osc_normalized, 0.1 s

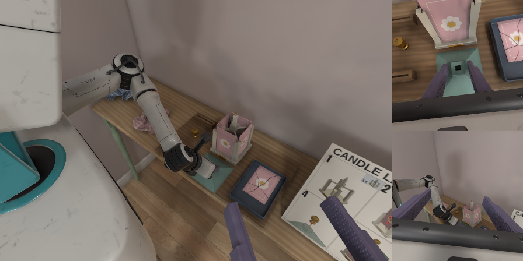R 278 -242 1266, 55 83 -7, 80 -55 -23, 128. L 456 49 860, 57 8 -82, 13 -99 0, 48. Base. Camera 140 -243 1519, 44 51 -74, 73 -68 -4

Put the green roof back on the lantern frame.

[0.000, 0.000, 0.000, 0.000, 0.000, 0.000, -1.00, -0.001, 0.000, -0.002, 0.000, 0.000, 0.000, 0.09, 0.000, 0.000, 0.000]
